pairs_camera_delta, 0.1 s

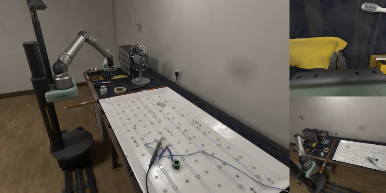R -370 -223 1967, 5 89 46, -87 26 -41, 4. Base. Camera 677, 0 -90 -44

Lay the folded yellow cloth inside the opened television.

position x=+1 y=-7 z=-3 rotation rx=-0.5 ry=-0.2 rz=+0.5 grip=-2
